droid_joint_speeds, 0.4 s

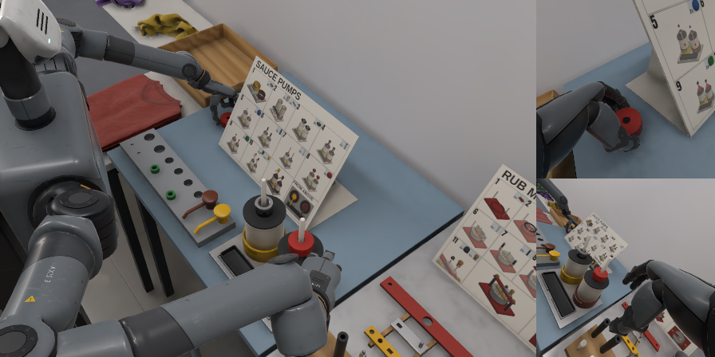R joints 80 128 -88 126 152 -42 -58, 431 -355 1143, 12 24 -96, 68 68 26, 73, tips 16 2 123, 28 91 125, 6 91 124, -13 40 66. L joints 0 78 -26 95 98 -27 0, 508 441 881, 0 -38 -93, -100 1 0, 52, tips 17 -12 124, 27 -81 125, 6 -81 125, -13 -40 66. Torso joints 757. Base. Camera 195 -784 1967, 23 63 -74, 94 -35 0

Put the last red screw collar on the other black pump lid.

[0.00, 0.00, 0.00, 0.00, 0.00, 0.00, 0.00, 0.25, 0.000, 0.000, 0.000, 0.000, 0.000, 0.000, 0.000, 0.000, 0.000, 0.000, 0.000, 0.000, 0.00, 0.00, 0.00, 0.00, 0.00, 0.00, 0.00, 0.63, 0.002, -0.015, -0.002, -0.001, 0.007, -0.001, 0.000, 0.006, -0.002, 0.000, 0.000, -0.003, 0.000, 0.000, 0.000, 0.000]
